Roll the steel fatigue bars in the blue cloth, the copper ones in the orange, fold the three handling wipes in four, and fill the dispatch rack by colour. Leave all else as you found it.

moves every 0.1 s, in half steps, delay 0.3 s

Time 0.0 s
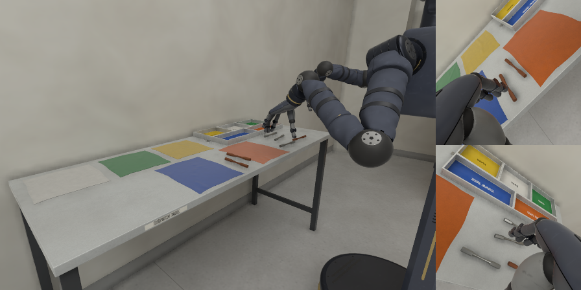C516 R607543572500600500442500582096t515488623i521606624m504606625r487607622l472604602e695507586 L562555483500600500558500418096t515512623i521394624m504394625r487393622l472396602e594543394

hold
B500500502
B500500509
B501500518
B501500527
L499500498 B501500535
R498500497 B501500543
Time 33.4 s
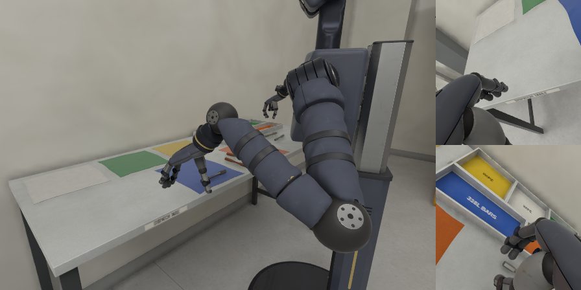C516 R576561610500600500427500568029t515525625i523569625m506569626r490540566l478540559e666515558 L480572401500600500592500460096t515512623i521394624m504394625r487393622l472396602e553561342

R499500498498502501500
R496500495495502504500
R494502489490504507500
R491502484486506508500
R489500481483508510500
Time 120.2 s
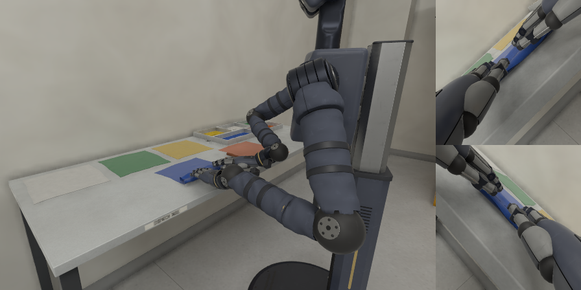C516 R515606482462591513414460530030t555604575i527643597m504654602r482645597l460623585e545552545 L493606454480591535544541420030t556396575i527357597m504347602r482355597l460378585e559572353

R495510506e516512508 L495510504
R495510506e516510508 L495508504
R494508505e516510508 L495506506
R492504506e516508508 L493504508
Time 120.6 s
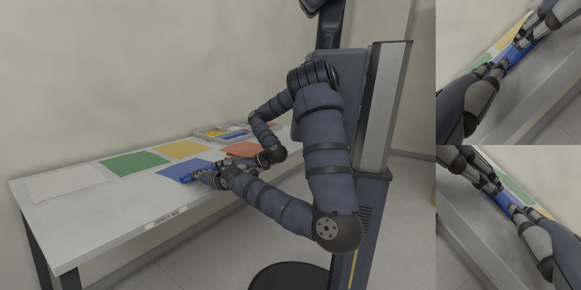C516 R514608482462591513414460530030t555604575i527643597m504654602r482645597l460623585e548554546 L492607455480591535544541420030t556396575i527357597m504347602r482355597l460378585e559572354

R492500509e516506511 L492502506
R490500510 L490500510
R488500511 L488500511
R487500512 L487500512
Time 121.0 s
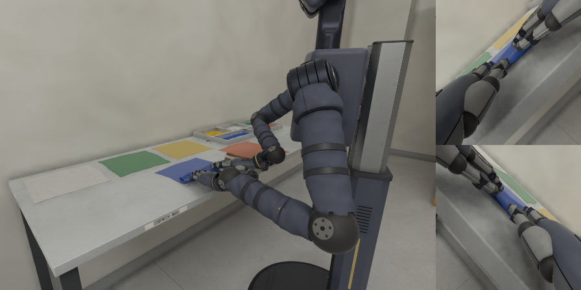C516 R513609484462591513414460530030t555604575i527643597m504654602r482645597l460623585e551556548 L491608456480591535544541420030t556396575i527357597m504347602r482355597l460378585e557573355

R485500513 L485500513
R485500513 L486500515
R486500515 L485500516
R483500515 L483500515
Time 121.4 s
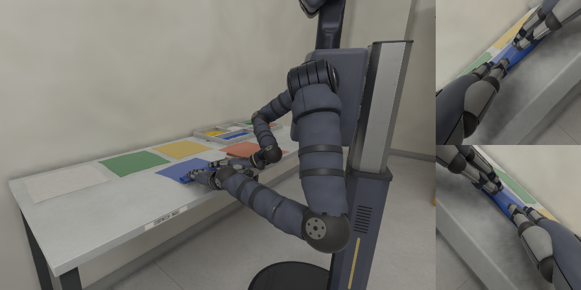C516 R510609486462591513414460530030t555604575i527643597m504654602r482645597l460623585e552555551 L488609459480591535544541420030t556396575i527357597m504347602r482355597l460378585e555575358

R483500515 L483500515
R485500513 L485500513
R487498512e496486508 L485500513
R487498512 L487500512
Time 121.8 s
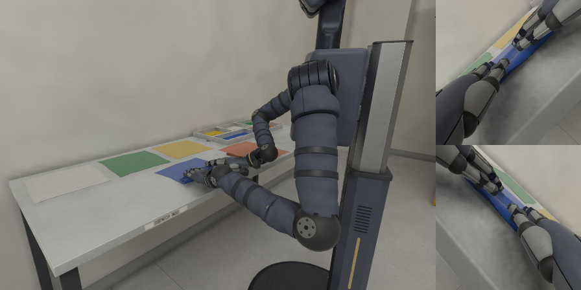C516 R506609489462591513414460530030t555604575i527643597m504654602r482645597l460623585e553553553 L485609462480591535544540420030t556396575i527357597m504347602r482355597l460378585e552577361

R488500511 L487498512
R490500510 L490500510
R493500508 L490500507
R495500504 L495500504
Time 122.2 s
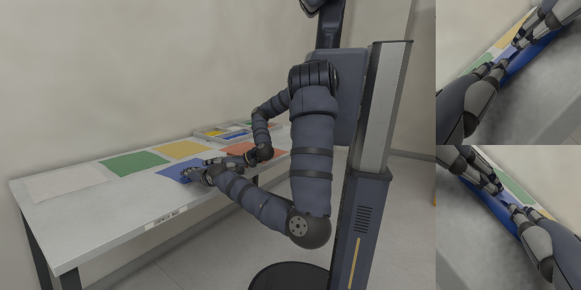C516 R503609492462591513414460530030t555604575i527643597m504654602r482645597l460623585e553551555 L482609465480591535544540420030t556396575i527357597m504347602r482355597l460378585e549578364

R498500501
hold
hold
R502494499 L502494499
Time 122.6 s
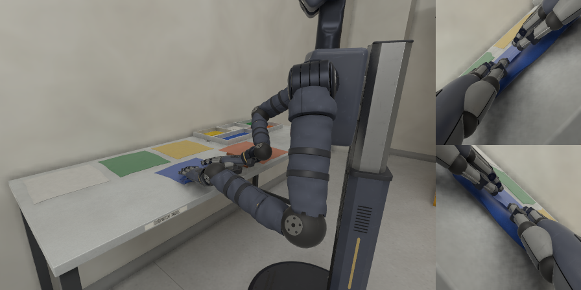C516 R502609493462591513414460530030t555604575i527643597m504654602r482645597l460623585e553550556 L480609466480591535544540420030t556396575i527357597m504347602r482355597l460378585e547579366

R503488498 L505488496
R506486498 L506488495
R508488494 L508490494
R512494489 L511494492
R517498485 L513498488
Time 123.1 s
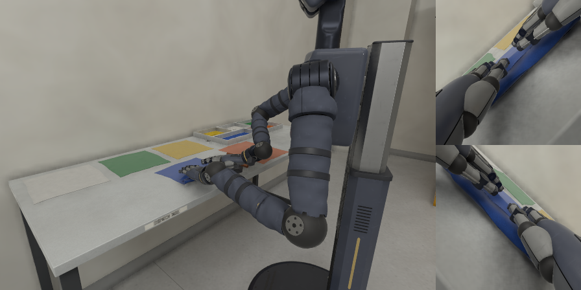C516 R502607493462591513414459530030t555604575i527643597m504654602r482645597l460623585e553550556 L481607466480591535544541420030t556396575i527357597m504347602r482355597l460378585e547579366

R522500479e493510483 L519500481
R527500475 L523500478
R528502474 L525502477
R527502475 L525502477
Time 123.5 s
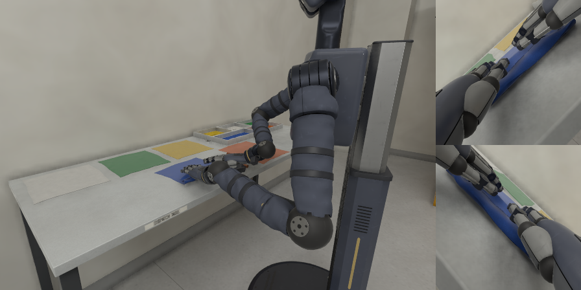C516 R505606491462591513414460530030t555604575i527643597m504654602r482645597l460623585e553551555 L483606463480591535544541420030t556396575i527357597m504347602r482355597l460378585e549578364

R522502479 L520502480
R517502483 L517502485
R510506490 L511504492
R506508495 L506508495
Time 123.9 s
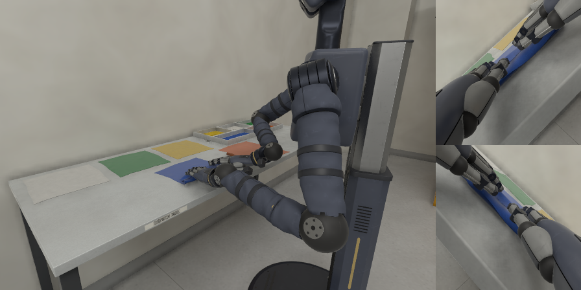C516 R511606485461591513414459530030t555604575i527643597m504654602r482645597l460623585e552554551 L489606458480591535544541420030t556396575i527357597m504347602r482355597l460378585e554575358

R503510498e495502494 L503512498
R503514498 L503514498
R502514496 L502512496
R503510498 L503508498
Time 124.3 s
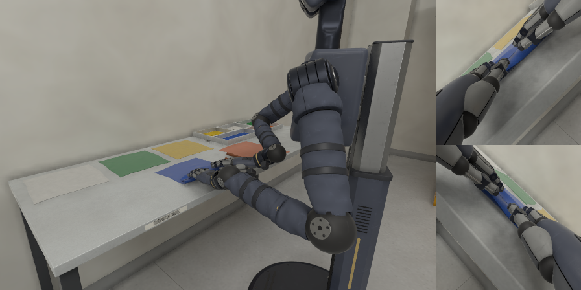C516 R513608483461591513414459530030t555604575i527643597m504654602r482645597l460623585e553557549 L491608457480591535544541420030t556396575i527357597m504347602r482355597l460378585e556573355

L502506499
hold
Rm500499501 L500500500
hold
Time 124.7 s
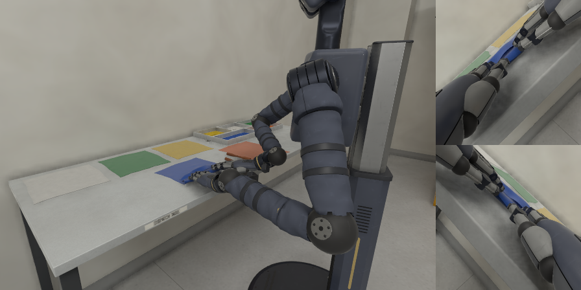C516 R514610483461591513414459530030t555604575i527643597m504654601r482645597l460623585e552558548 L491610456480591535544541420030t556396575i527357597m504347602r482355597l460378585e557573355

Lm501501501
hold
R497502502 L497500502
R492502506m500499501 L493500508m500501501
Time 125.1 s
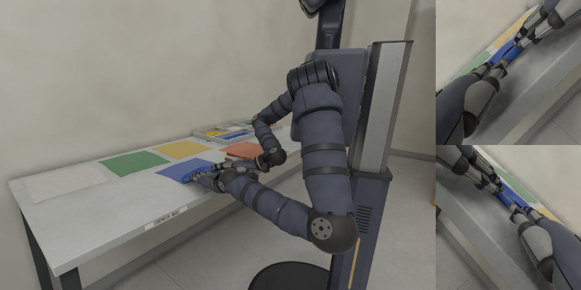C516 R514610483461591513414459530030t555604575i527643597m504654601r482645597l460623585e552558548 L491610456480591535544541420030t556396575i527357597m504346601r482355597l460378585e557573355

R490500510 L490500510
R488500511m501498502 L488500511
R488500511 L488500511
R487500512m500499500 L488500514
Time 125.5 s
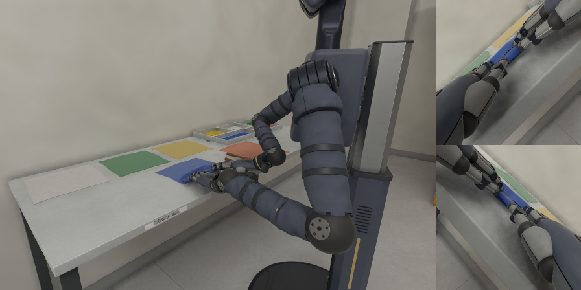C516 R513610484461591513414459530030t555604575i527643597m504654602r482645597l460623585e553557548 L490610457480591536544541420029t556396575i527357597m505347602r482355597l460378585e556574355

R486500515 L486500515m500500501
R485500516m499500501e496486511 L485500513e491510519
R483500515 L485502513
R485500513 L483500515m500501500
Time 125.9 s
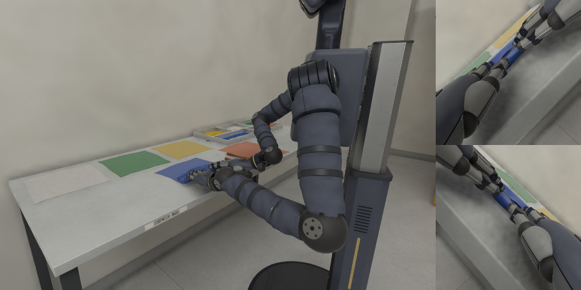C516 R510610486461591513414459530030t555604575i527643597m505653601r482645597l460623585e553556550 L487610460480591536544541420030t556396575i527357597m504347602r482355597l460378585e554575358

R485500513 L486500515
R483500515m500499500 L485500513
R483500515 L485500513
R485500513m500499500 L485500513
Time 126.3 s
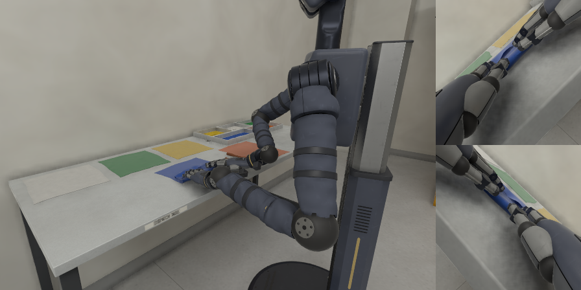C516 R507610489461591513414459530030t555604575i527643597m504654602r482645597l460623585e553553553 L484610463480591536544541420030t556396575i527357597m504347602r482355597l460378585e551577362

R487500512 L487502512
R488500511 L488500511m500500501
R490500510m500499502 L490500510
R492500509e495490504 L492500509
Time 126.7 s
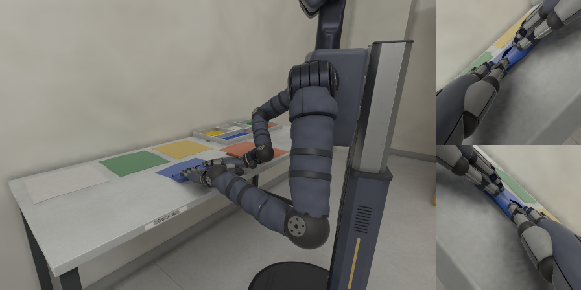C516 R503610492461591513414459530030t555604575i527643597m504654601r482645597l460623585e553552555 L481610465480591535544541420030t556396575i527357597m504346601r482355597l460378585e548579365

R496500505
hold
Rm500500499
hold
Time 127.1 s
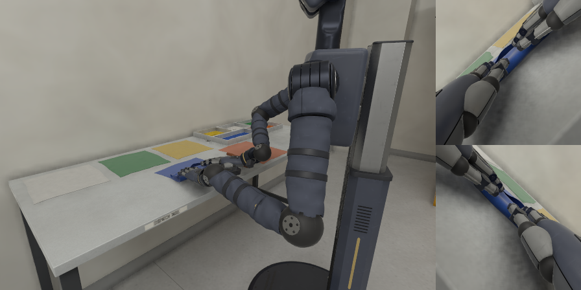C516 R501610494461591513414459530030t555604575i527643597m504653602r482645597l460623585e553550556 L479610468480591535544541420030t556396575i527357597m504346602r482355597l460378585e546580368

hold
hold
R498496501500500497500 L498496501499500498500
R498492501 L497492502
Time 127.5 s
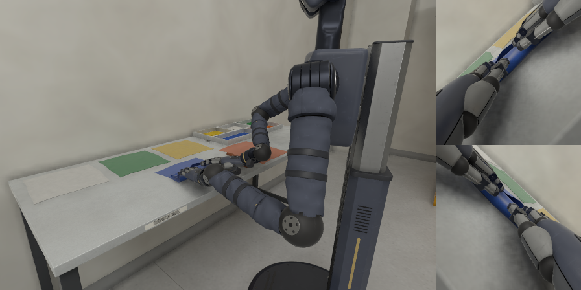C516 R502610494462591513414459530029t555604575i527643597m504653602r482645597l460623585e553550556 L479610468480591535544541420030t556396575i527357597m504346602r482355597l460378585e546580368

R497492502499500496500 L494492502496500498500
R496494505 L492494503495500496500
R495494506498500497500 L491494504496500498500
R495496506498500497500 L492498503496500498500
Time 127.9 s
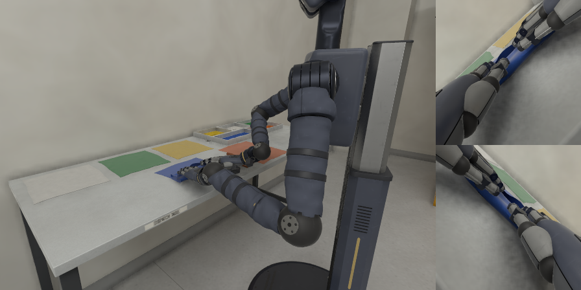C516 R501609495463592513413461530030t555604575i527643597m504653601r482645597l460623585e553549557 L479609468481592535544539420030t556396575i527357597m504346602r482355597l460378585e546580368

R494498509499500496500 L494498505
R494500509 L490498507497500500500
R493500508499500498500 L488500507
R492500509498500497500 L489500506499500498500
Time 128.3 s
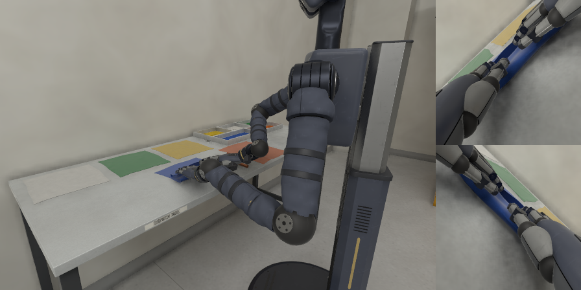C516 R500608496466593512412464531030t555604575i527643597m504653601r482645597l460623585e553547558 L477608468483593531545536418030t556396575i527357597m504346602r482355597l460378585e543580370

R492500509 L489500506499500498500
R491502512 L490502507497500500500
R491504512500500497500 L489504508497500500500
R491504512 L489504508499500498500
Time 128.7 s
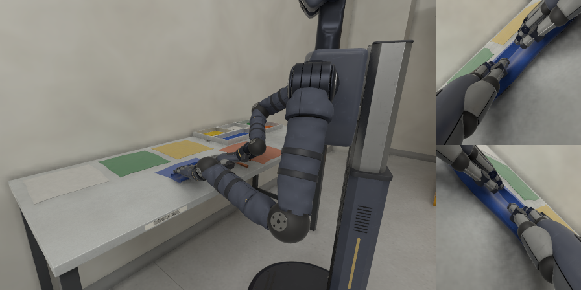C516 R499608498468594511411466531030t555604575i527643597m504653601r482645597l460623585e553546560 L474608470483594530545535418030t556396575i527357597m504346602r482355597l460378585e541581372

R493506510 L490506507
R493506510 L492504509
R492504509e498492504 L488502511
R490502510e496490505 L487502512
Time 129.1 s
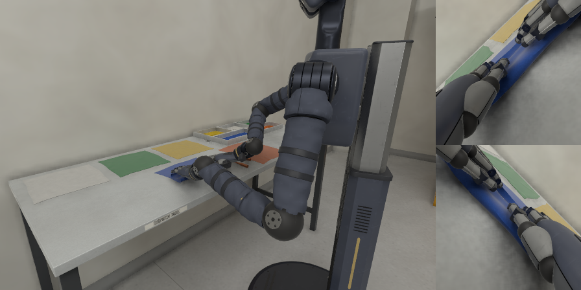C516 R497609500469595511411467531030t555604575i527643597m504653601r482645597l460623585e554545561 L472609471484594529546533417030t556396575i527357597m504346602r482355597l460378585e538581374

R490502510 L486502511
R491500512 L486502511
R490500510 L488502511
R492500509 L488500511
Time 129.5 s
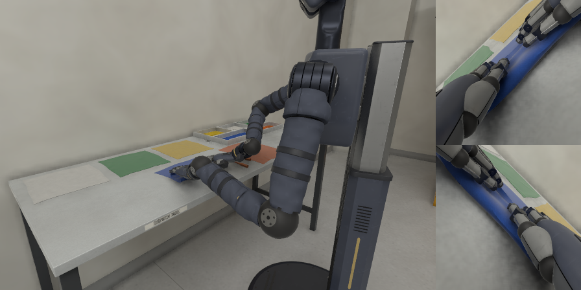C516 R495610502469595511411467531030t555604575i527643597m504653601r482645597l460623585e554544562 L469610474484594529546533417030t556396575i527357597m504346602r482355597l460378585e536581377

R493500508 L490500510
R493500508 L492502509
hold
hold
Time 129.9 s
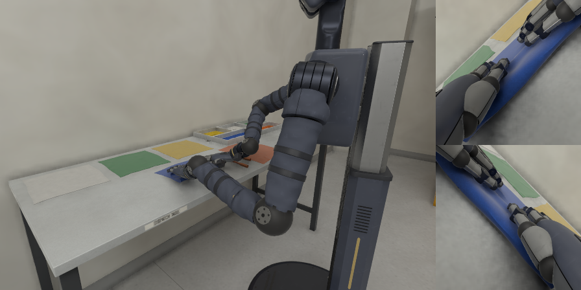C516 R493610504469595511411467531030t555604575i527643597m504653601r482645597l460623585e554543563 L466610476484594529546533417030t556396575i527357597m504346602r482355597l460378585e533582380

L500498500
hold
hold
hold
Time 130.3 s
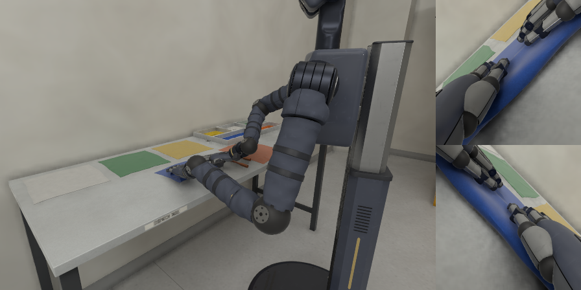C516 R492610505469595511411467531030t555604575i527643597m504653601r482645597l460623585e554542563 L466610477484594529546533417030t556396575i527357597m504346602r482355597l460378585e532582381

L500500500
hold
hold
R503488498499500498500 L500488497497500500500
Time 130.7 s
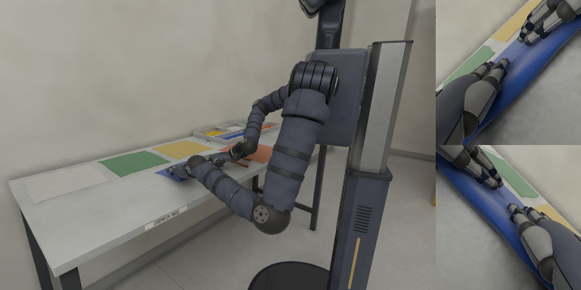C516 R492610505469595511411467531030t555604575i527643597m504653601r482645597l460623585e554542563 L466610477484594529546533417030t556396575i527357597m504346602r482355597l460378585e532582381

R506474498499500496500 L501474494494500499500
R507466500498500494500e494476509 L502466493493500498500
R507464500498500494500 L504464495495500496500
R504462499498500494500 L502462496495500496500
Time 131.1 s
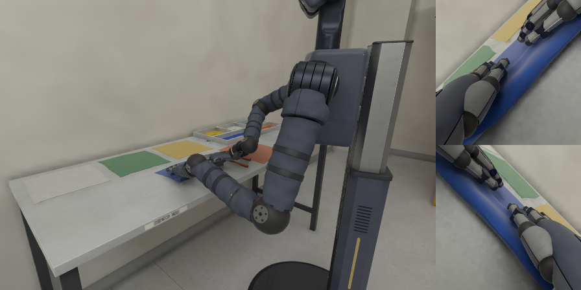C516 R493609505470595510410468531030t555604575i527643597m504653601r482645597l460623585e554542563 L466609476484595528546532417030t556396575i527357597m504346602r482355597l460378585e532582381

R503464500497500492500 L500464497494500495500e486496511
R500468503494502492500 L497468500494498492500
R494470502489504496500 L496472505496496488500
R488472504486506495500 L494474509497494485500
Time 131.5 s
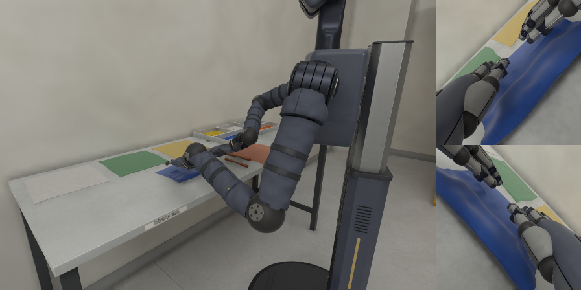C516 R494601504474596509409473531030t555604575i527643597m504653601r482645597l460623585e554537566 L466601475487596524546527416030t556396575i527357597m504346602r482355597l460378585e529581381

R483474507481508494500 L491474512497494482500
R482474509478512494500 L489474516499492478500
R478474511476514495500e508480514 L487474520499488476500
R478476511475514496500 L486476518498488474500
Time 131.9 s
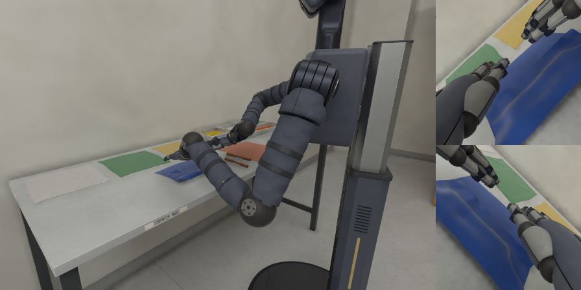C516 R493595505479598501409480537030t555604575i527643597m504653601r482645597l460623585e555533568 L466595476495598520552520417030t556396575i527357597m504346602r482355597l460378585e525580385

R478478511475514496500 L486478518498488474500
R478480511476514495500 L486480518499488476500
R480482510479512495500 L487482517499490478500
R483484507480510497500 L490484513500490483500
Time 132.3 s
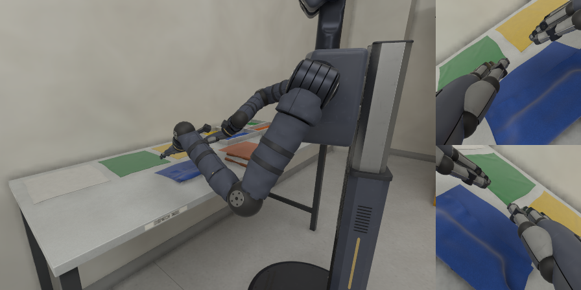C516 R488589507482597485413491548030t555604575i527643597m504653601r482645597l460623585e557530571 L463590480512597520561508421030t556396575i527357597m504346602r482355597l460378585e518578393

R486486505484508499500 L493486510499492486500
R494492502492506499500 L496490505
R498496501
L499500498500500500500
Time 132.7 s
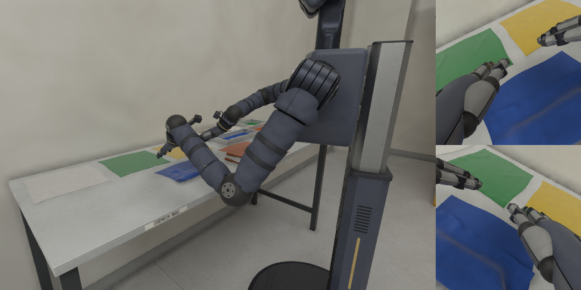C516 R484586508483594472417502556030t555604575i527643597m504653601r482645597l460623585e559529573 L461586483525595521567498426030t556396575i527357597m504346602r482355597l460378585e512575401

hold
L500500500
Rt511492504i499495506m500498503
Rt523467520i497486514m500487512r501494506l501499501
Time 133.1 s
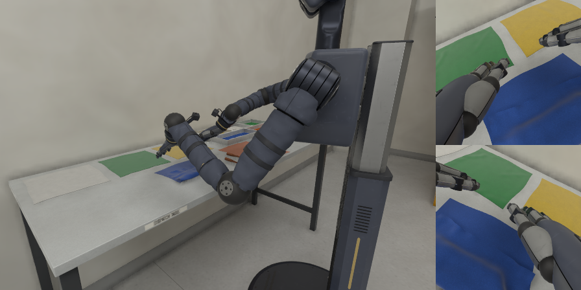C516 R484585508483594470418504558030t555604575i527643597m504653601r482645597l460623585e560529574 L461585484527594521568496427030t556396575i527357597m504346602r482355597l460378585e511575402

Rt514438538i495471523m500473519r503485513l503497504
Rt480415545i496470520m500466517r504473520l507491510
Rt441413531i497480512m500472512r504470517l510483516
Rt449442513i499488506m500481506l508487512
R500500500t466470499m500488503r501488504l504493505
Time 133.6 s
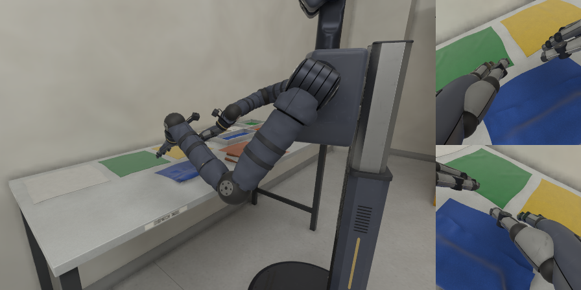C516 R484585508483594470418504558044t576576593i524630611m504640613r484639604l461622587e560529574 L461585484527594521568496427030t556396575i527357597m504346602r482355597l460378585e511575402

Rt488489497l502497502
Rt493496499r500498501
Lt503502501i499501502
Lt519519511i498509510m500507506r500502502
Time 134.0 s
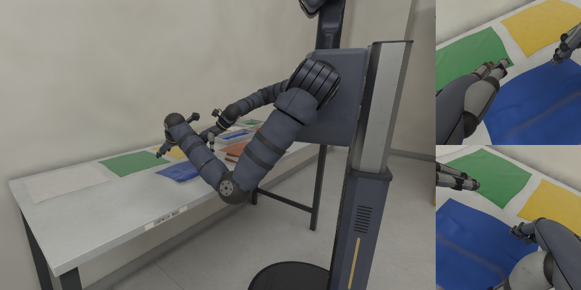C516 R484585508483594470418504558096t522492625i521607624m504609625r487609621l471606601e560529574 L461585484527594521568496427030t556396575i527357597m504346602r482355597l460378585e511575402

Rl499502499 Lt521547530i496521519m500519515r502511510l502502504
Lt500576544i495530522m500534520r504521517l505508510
Lt456590540i496528517m499534516r504527518l508511512
Lt445572522i498518509m499524509l509512511
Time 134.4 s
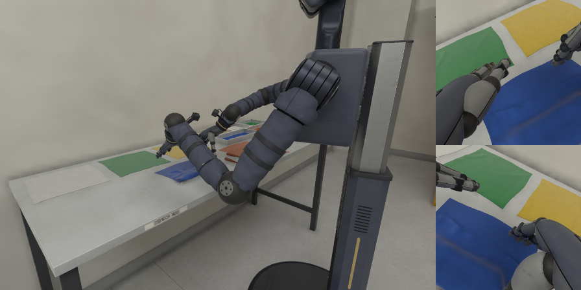C516 R484585508483594470418504558096t515488623i521606624m504606626r487607622l473602603e560529574 L461585484527594521568496427032t561400577i526359600m504348604r482356598l460378585e511575402

Lt458542505m500515503r502517507
Lt482520497i500503501r501511504l503505504
Lt489508498l502504503
hold
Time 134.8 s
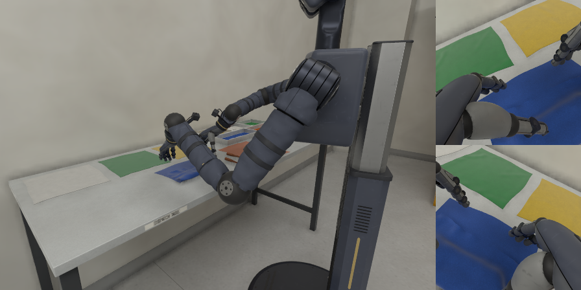C516 R484585508483594470418504558096t515488623i521606624m504606626r487607622l472604603e560529574 L461585484527594521568497427089t539493626i521391623m504386625r486382618l468388597e511575402

Rt500509501i500490501m500494499r500494500l500496502 Lt495494501i500510502m500506500r500507500l501506503
R496502498497500500500t500515501i500484501m500488499r500488500l501491505 L502502503500498497500t498485501i500517501m500512500r500513500l501509505
R492506496495502496500t500514501i500486501m500488500r500488500l501490505 L505504506498498494500t500484501i500515501m500512500r500512500
R489506496494502495500i500488500m499487501r500488500l500489504 L504506509497498492500t500488500i500511500m500512500r500513500
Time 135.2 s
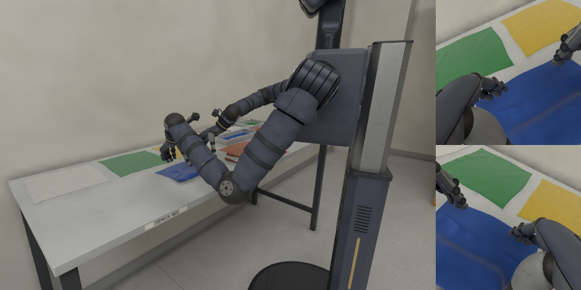C516 R484585508483594470418504558096t515488623i521606624m504606626r487607622l472604602e560529574 L461585484527594521568496427096t517512623i521394624m504394625r487393621l472395602e511575402

R488506494494502495500t500507500i500488500m499487500r500488500l500490502 L504506509497496492500t500489500i500512500m500512500r500513500l500509503
R489506496495504496500t500507499i500489500m500488500r500488500l500489501 L504506509495496494500t500487500i500511500m500512500r500512500l500510503
R491506494493504498500t500501498i500488500m500488500r500488500l500488500 L507506510496498495500t500487500i500511500m500512500r500512500l500509502
R492506496t500507499i500488500m500488500r500488500l500488500 L506508508499498496500t500490500i500512500m500512500r500512500l500512501
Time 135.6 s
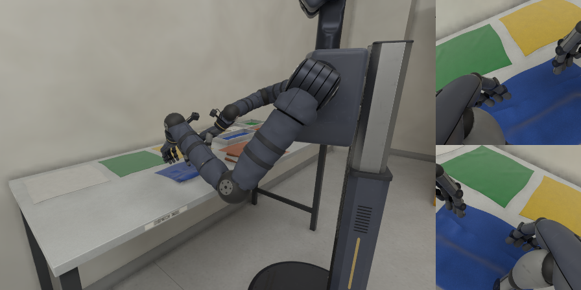C516 R482586507485593467419507558073t515503626i521589626m504593625r487593622l473593608e559529573 L462586485530593520569493428071t515496624i521412626m504407625r488407621l472403606e511574404

R493508498496502498500t500509500i500488500m500488500r500488500l500488500 L505508506499498496500t500491500i500512500m500512500r500512500l500512500
R495508496t500511500i500487500m500488500r500488500l500488500 L502508503t500491500i500513500m500512500r500512500l500511500
R498510497t500511500i500494500m500488500r500488500l500489500 L502508503t500491500i500506500m500513500r500512500l500510500
R499510498t500511500i500494500m500495500r500492500l500495500 L503510500t500490500i500506500m500508500r500505500l500512500
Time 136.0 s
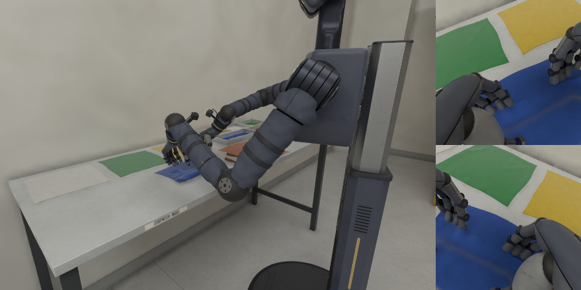C516 R480587506486592464421512560051t515509625i521573626m504577625r488578622l473577609e557530572 L463587487534592519570489429043t515482624i521426626m504422626r488423622l472416609e511574406

R499510498t500512500m500494500r500494500l500496500 L503510500t500496500m500506500r500505500l500511500
R499508498t500511500i500497500e496496498 L501510502t500496500l500506500
R500506500t500503499i500496499m500496499r500498500e497496500 Lt500498499i500503499m500502499l500503500
Rt500501500i500499500m500499500 L500502500t500499500i500501500
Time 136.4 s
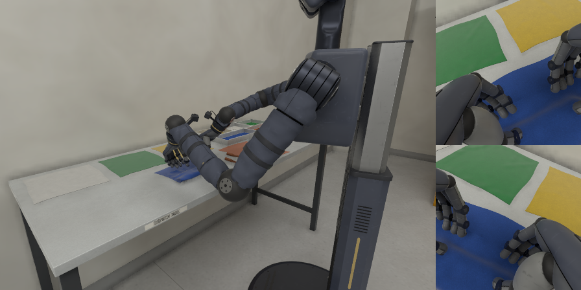C516 R479589505487592463421513560025t515523625i521562626m504563625r487564622l472564609e557532571 L464589488535592519570488430019t515471625i521437626m504437626r487437622l472431610e511575406

R500502500t500503499i500499499m500499499 Lt500498500m500501500
Rt501510498i500497499m500498499 L500500500i500499500
Rt500501500i500501500m500501500
Rt500501500i500500501m500500501 L500502500
